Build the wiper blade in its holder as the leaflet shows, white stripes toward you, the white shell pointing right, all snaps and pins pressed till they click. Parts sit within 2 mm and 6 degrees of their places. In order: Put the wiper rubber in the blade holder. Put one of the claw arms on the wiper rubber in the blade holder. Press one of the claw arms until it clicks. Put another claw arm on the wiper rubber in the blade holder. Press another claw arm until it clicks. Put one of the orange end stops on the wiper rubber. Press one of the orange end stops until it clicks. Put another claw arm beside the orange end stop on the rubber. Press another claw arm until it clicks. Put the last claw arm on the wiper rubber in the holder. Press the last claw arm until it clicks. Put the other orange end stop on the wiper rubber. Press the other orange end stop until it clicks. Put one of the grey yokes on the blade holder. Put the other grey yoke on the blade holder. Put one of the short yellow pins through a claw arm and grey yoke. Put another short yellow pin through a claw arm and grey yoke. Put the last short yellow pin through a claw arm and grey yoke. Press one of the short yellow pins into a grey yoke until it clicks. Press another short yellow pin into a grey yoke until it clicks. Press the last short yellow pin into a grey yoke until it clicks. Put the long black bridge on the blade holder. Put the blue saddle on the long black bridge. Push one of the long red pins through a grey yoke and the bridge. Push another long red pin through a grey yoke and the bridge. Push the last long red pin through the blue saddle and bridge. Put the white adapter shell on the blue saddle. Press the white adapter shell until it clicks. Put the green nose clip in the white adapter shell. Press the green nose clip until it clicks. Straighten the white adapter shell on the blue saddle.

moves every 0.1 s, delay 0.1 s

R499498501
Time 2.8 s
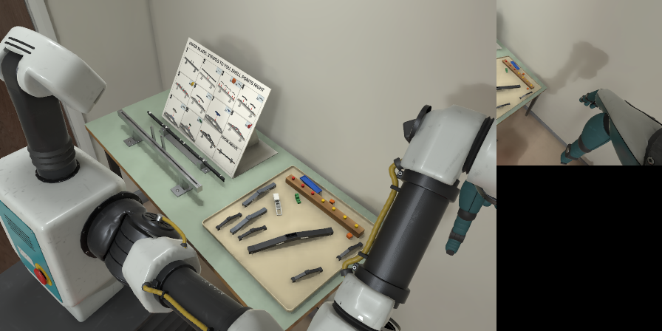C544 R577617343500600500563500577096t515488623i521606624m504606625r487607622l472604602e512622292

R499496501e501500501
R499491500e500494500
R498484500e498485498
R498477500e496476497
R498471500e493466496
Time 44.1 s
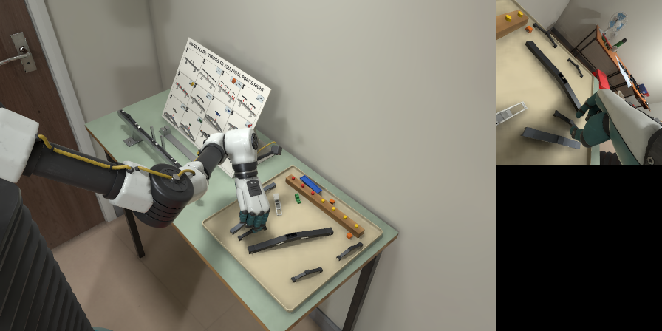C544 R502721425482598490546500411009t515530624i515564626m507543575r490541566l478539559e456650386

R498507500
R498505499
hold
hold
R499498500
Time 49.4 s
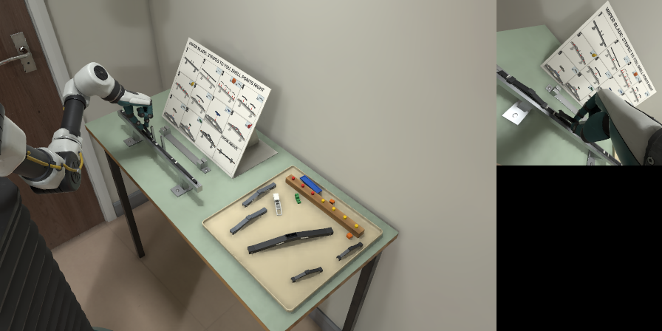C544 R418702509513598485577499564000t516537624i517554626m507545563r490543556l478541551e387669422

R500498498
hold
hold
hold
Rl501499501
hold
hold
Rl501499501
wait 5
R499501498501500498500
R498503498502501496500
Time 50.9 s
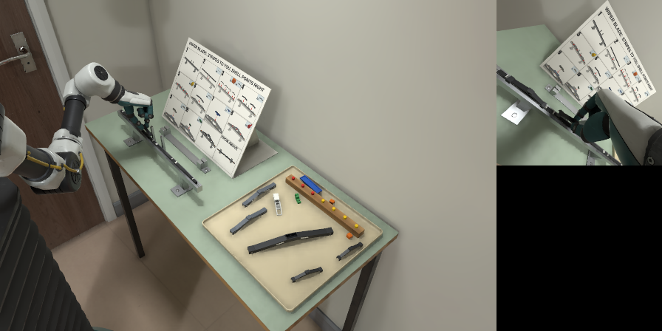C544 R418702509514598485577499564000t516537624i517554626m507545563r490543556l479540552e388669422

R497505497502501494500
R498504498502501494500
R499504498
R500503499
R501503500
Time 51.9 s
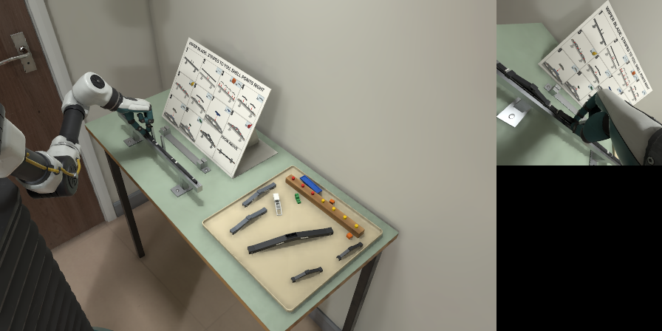C544 R419706509521597487577492563000t516537624i517554626m507545563r490543556l479540552e386671420

hold
R499500499
hold
hold
Rt501509497i501491497l500499501
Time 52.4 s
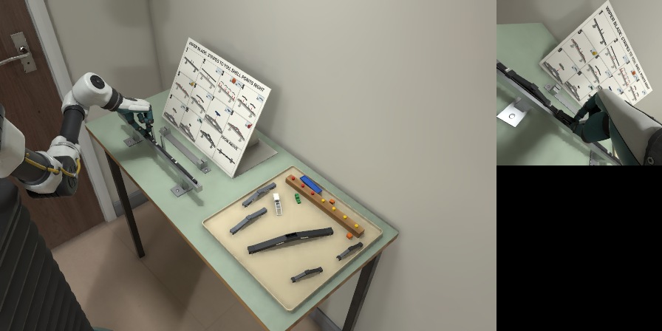C544 R419706509521597487577492563000t516537624i517555626m507545563r490543556l479539553e386671420

Rt500503499i500497499l500500501
Rt500499500i500501500l500501500
Rt500497500i500503500l500501500
Rt501495500i500505500
Rt500494500i499507499m500499505r500498503l501499502
Rt499497500i499505499m500499504r500499503l501499504
Rt499500500i499502500m500499508r500498506l501499503
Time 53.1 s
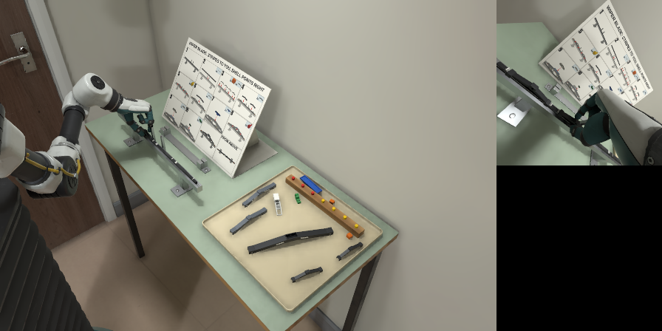C544 R419707509520597487577492563007t516531624i516561625m507544565r490542558l478539554e386671420

R499497499r500499504
R499496499m499501504r500500503l500500502
R499494499m499500502r500500502
R500489499501500501500m500500502r500500502
R501486500502501503500m500500502r500500502l501500502
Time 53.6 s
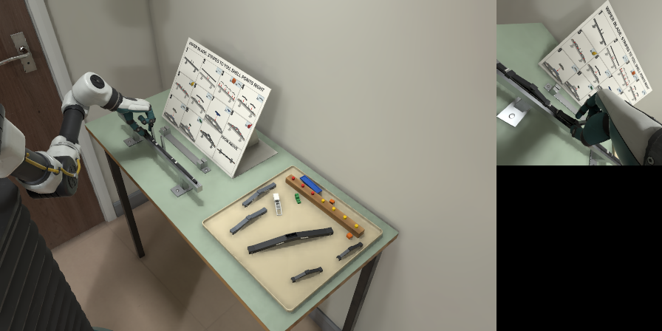C544 R419706509520597487578492563006t515532624i516562626m506543572r490541564l478539558e386671420

R507488502507501510500r500500502
R511493504511501517500m500500501
R510498503510500515500r500499501
R505501502506500510500
R501504500
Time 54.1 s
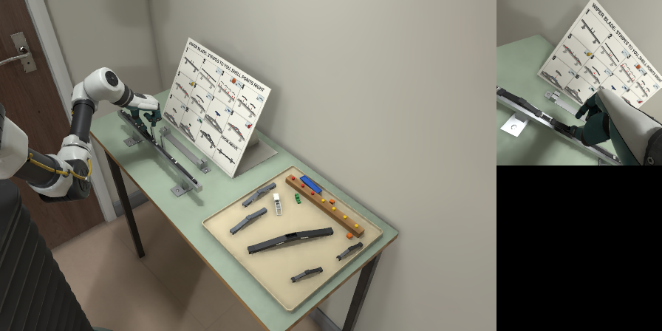C544 R422703511502600499579499561006t515532624i516562626m506543574r490541566l479539559e393672418

R499506499
hold
R499506499
hold
hold
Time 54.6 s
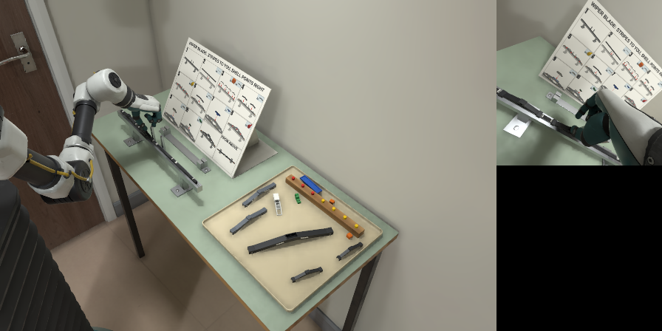C544 R421704511499600500579500561006t514532624i515562626m506543574r490540566l479539559e395672418

hold
R499503499
R499500499
R500492498500501499500t502500501
R503482496500502500500
R513472490499505501500t501500500
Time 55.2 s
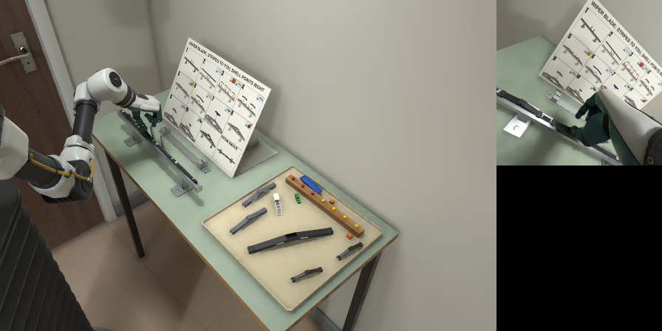C544 R422703511499600500579501561006t515532624i515562626m506543574r490540566l479539559e395672418

R525468482499509503500t499500500
R539475472499513504500
R549484465498515505500t499500500
R557493461498517504500
R559499461499518503500
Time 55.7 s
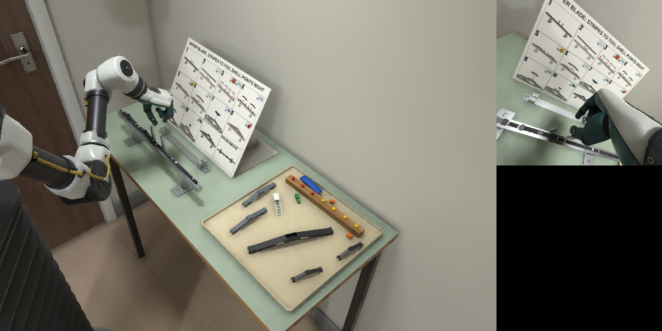C544 R436692502494600499588506548006t515531625i515562626m506543574r490540566l479539559e409671415

R559504460500518502500
R559507461500519501500
R558509462501519500500
R558511463502520499500
R558513464504521498500
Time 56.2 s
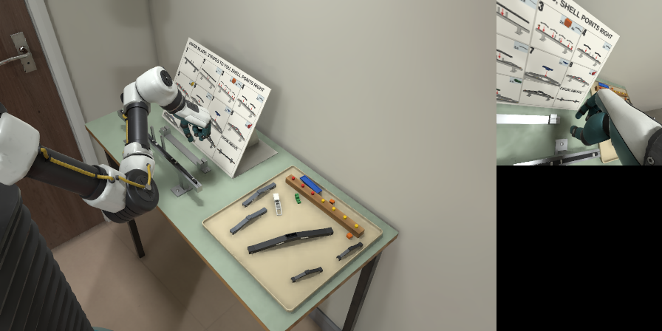C544 R462695485490600501597509522006t515532625i515562626m506543574r490540566l479539559e438665399

R558515465504523498500
R558516467505524497500
R557517469506525496500
R551517473507524495500
R544515477507523494500
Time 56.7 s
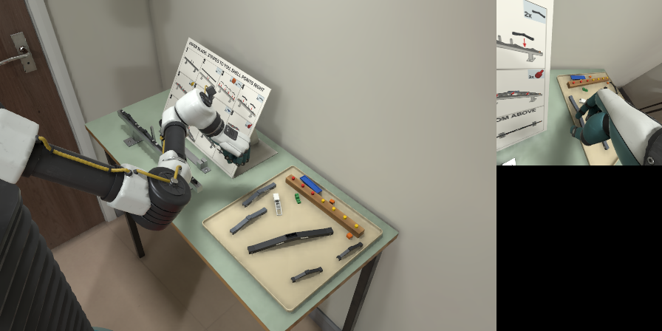C544 R493703467497599512598506481006t515532625i515562626m506543574r490540566l479539559e456651385

R529510484505518495500
R517506491503513496500
R506501496502506498500
hold
R499498499
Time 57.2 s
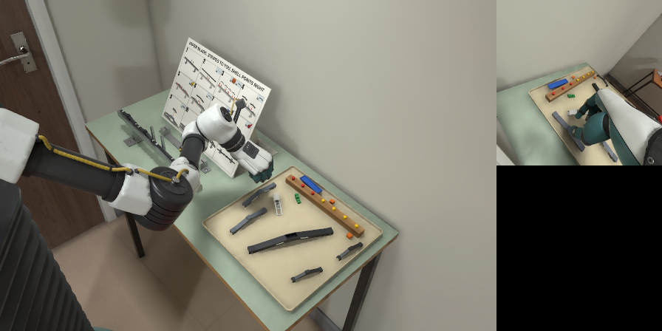C544 R508709460507598519590502456006t515532625i515562626m506543574r490540566l479539559e456650385

hold
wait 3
R499498501
R499498502
hold
hold
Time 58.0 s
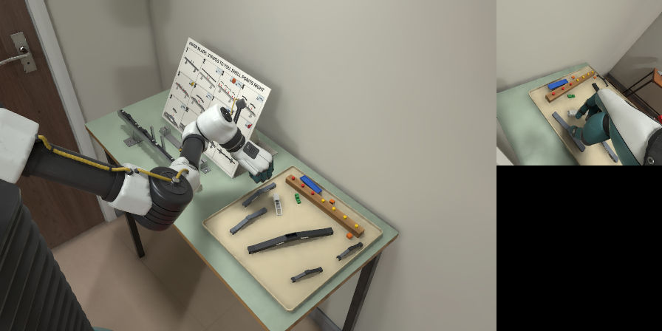C544 R508709461507598520590502456006t515532625i515562626m506543574r490540566l479539559e456650385

hold
hold
B500495500
B500487500
B500477500
R502501500 B499469500
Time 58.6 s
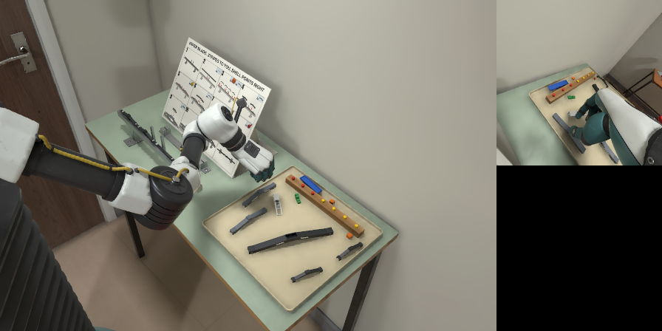C544 R509708461508598520590502456006t515532625i515562626m506543574r490540566l479539559e458651385

B499463499
B499461499
B500459499
B500461500
B499465500
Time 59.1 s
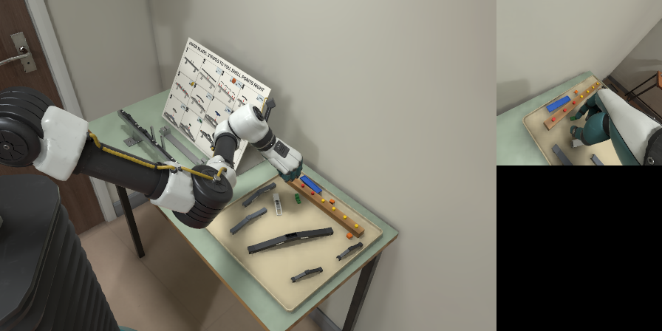C544 R530709462507598520590502456006t515532625i515562626m506543574r490540566l479539559e477651387

B499471500
B500479500
B500489500
hold
hold
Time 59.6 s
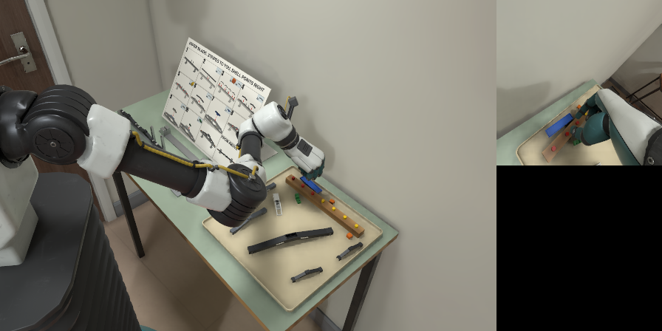C544 R543709463507598519590502456006t515532625i515562626m506543574r490540566l479539559e491650387

hold
hold
hold
hold
hold
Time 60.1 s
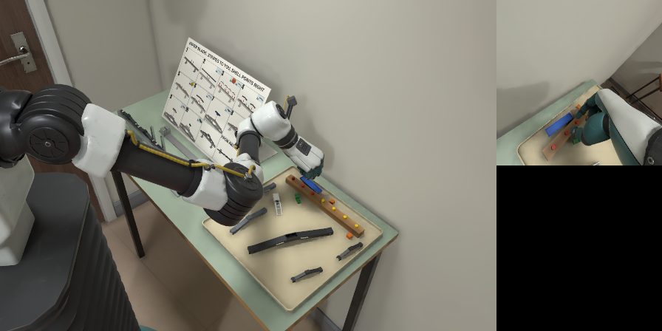C544 R542709463507598520590502456006t515532625i515562626m506543574r490540566l479539559e491650388

hold
hold
R503498497501502499500
R509499494501504499500
R521500487503509497500
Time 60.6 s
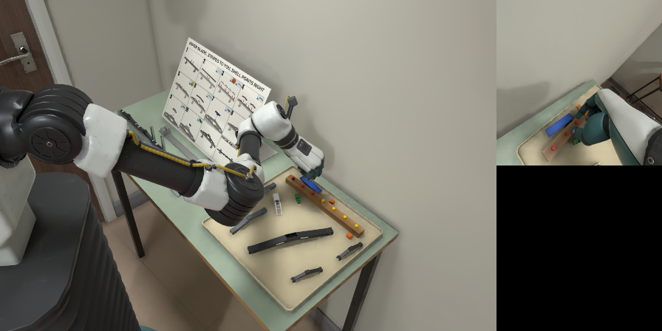C544 R543709463508598520589502455006t515532625i515562626m506543574r490540566l479539559e491650387

R530502481504512496500
R534507476504514496500
R530510477504513496500
R519511484503509497500
R509508491502505498500
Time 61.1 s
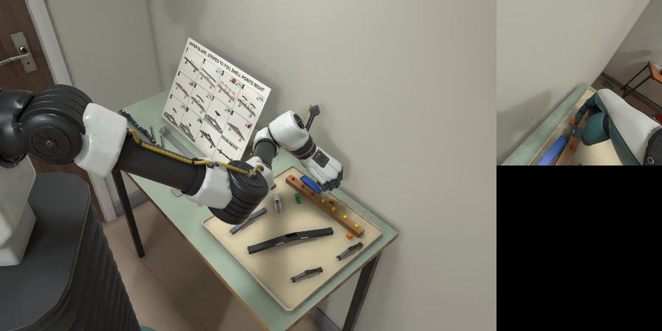C544 R557712455517596523580501440006t515532625i515562626m506543574r490540566l479539559e492648387

R502503497
R500500499
hold
hold
hold
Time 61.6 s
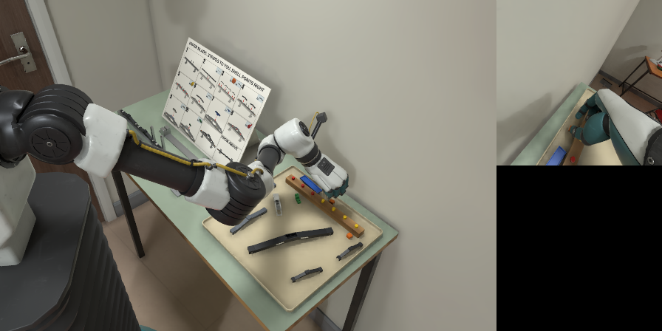C544 R560714452519595524577500436006t515532625i515562626m506543574r490540566l479539559e491650387

R499502499500500499500t500497500i500502500
R499507500
R499514500
R499517500
R499517500
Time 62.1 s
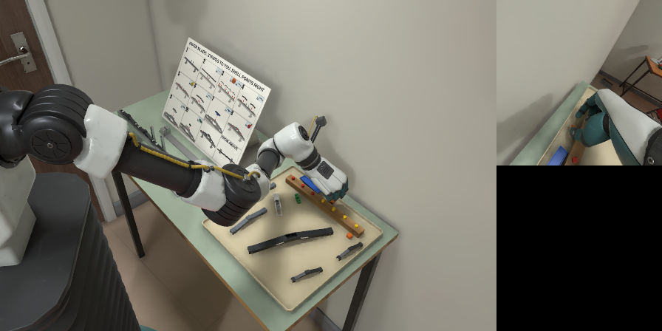C544 R560719452520595524577500436010t515529625i516564626m506543574r490540566l479539559e489652389

R499513500
R499510500
R498509499
R498506500
R498504499
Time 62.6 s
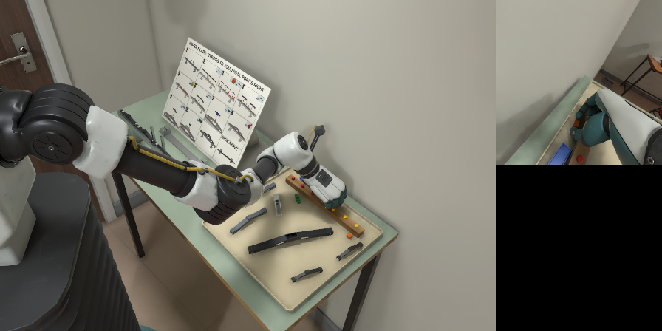C544 R560726452520595524577500436010t515529625i516564626m506543574r490540566l479539559e484657393

hold
hold
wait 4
R499497499
hold
hold
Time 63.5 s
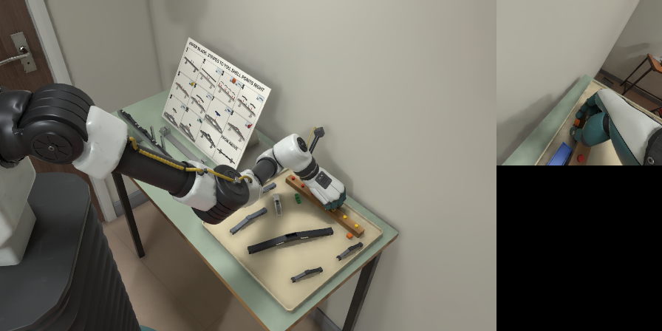C544 R560727452520595524577500436010t515529625i516564626m506543574r490540566l479539559e483658394

R499498499
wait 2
Rt500507500i500494500
hold
Rt500507500i500494500
Rt500503499
Rt500506498i501494498m500500499r500500499
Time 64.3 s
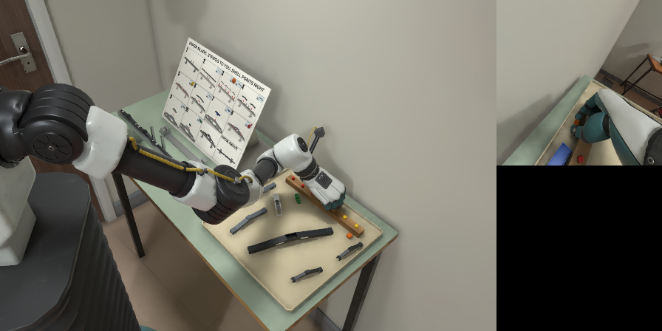C544 R560727452520595524577500436003t515534625i515560626m506543574r490540566l479539559e484657394

Rt501510496i502489496m500500497r500500497l500501498
Rt501513496i502487495l501500497
Rm500500497r500500497l501500497
Rm500500497r500500497l501500497
Ri502489496m500500497r500500497
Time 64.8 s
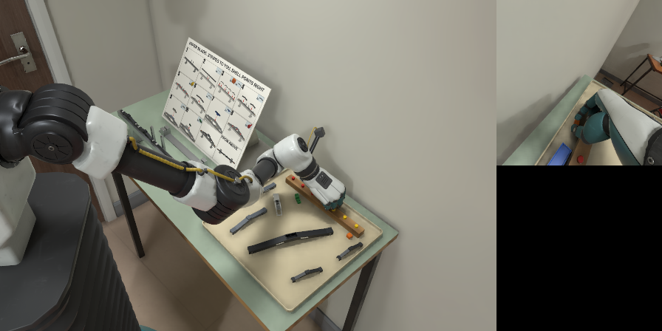C544 R560727452520595524577500436001t515535625i516558626m506544571r490540563l479539557e484657394

Rt502512496m500500497r500500497l500500498
Rm500500497r500500497l500500498
R499497500
R499495500m500500497r500501498l500501498
R499490499
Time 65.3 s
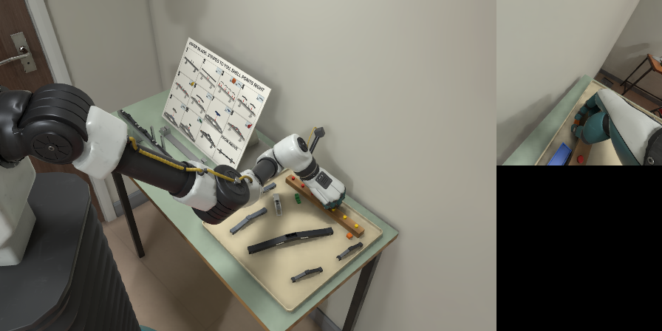C544 R560726452520595524577500436001t515535624i516558626m507544567r490540559l479539553e484657394

R498484499
R497479499500501500500m500501498r499501499l500501499
R495478498500503500500
R490482496500506500500
R484489493499511500500r500501499l500501500
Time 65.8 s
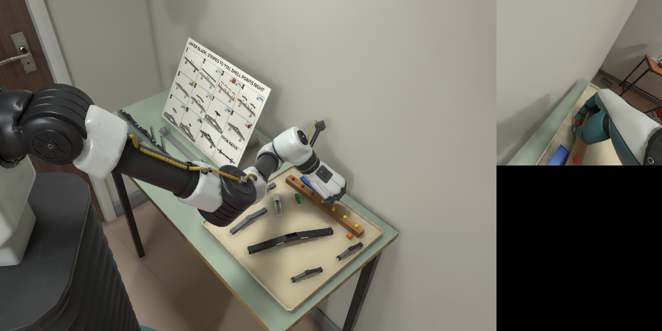C544 R559720452520595524576500435002t515535624i516558626m507545563r490541557l478541551e488654390

R478495491500514500500
R476498491500516500500
R475499490500520500500
R475499491500526500500
R476498491499530500500
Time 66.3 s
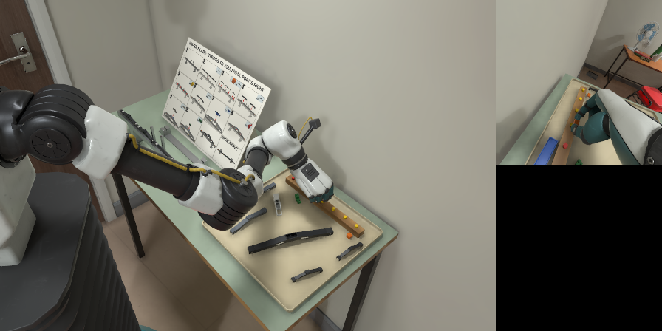C544 R551718448525595519562499421002t515535624i516558626m507545563r490542556l478542551e487655389

R476498491499532501500
R479501492500529501500
R484507494500523500500
R490513496500514500500
R494518498
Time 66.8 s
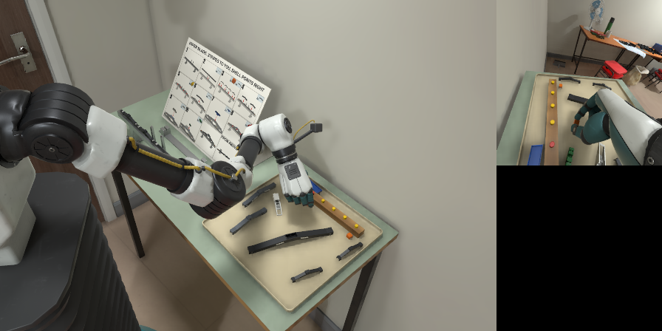C544 R541719443531595504515500401002t515535624i516558626m507545563r490542556l478542551e481659399

R497517499
R498512499499500500500
R499505499
hold
hold
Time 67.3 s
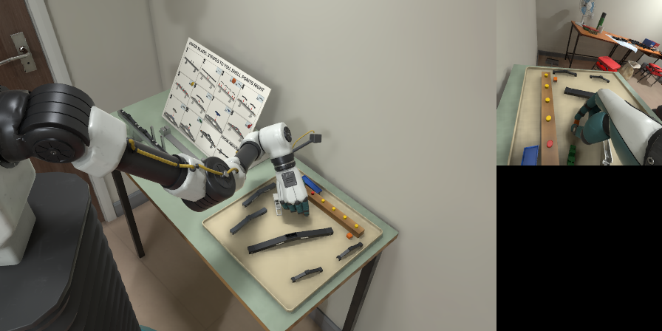C544 R539726443531595502509499400002t515535624i516558626m507545563r490542556l478542551e476661405

hold
Rt501506498i501494498
Rt500499500i500499500
Rt500498500i500502500
Rt500496500i499504500
Rt500494500i499508500m500500502r500499502l500499501
Rm500501504r500497503l501498505
Rt500497500i499503500m500500505r500499506l500499503
